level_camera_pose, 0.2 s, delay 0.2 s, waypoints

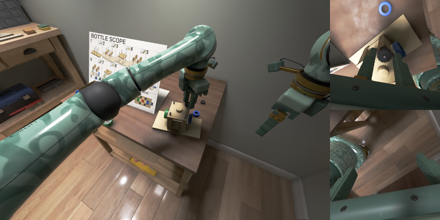R 314 295 223, -1 100 1, 81 0 59, 108. L 92 337 346, -1 100 -1, 38 0 -92, 31. Base. Head 3 48. Camera 1220, 0 74 67, 100 0 0
R578574306499600501581500559108 L523584336499600499538500408031 B500500500 E500500

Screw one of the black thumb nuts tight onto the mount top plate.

R578574306499600501581500558108 L523584337499600499577500436031 B500500501
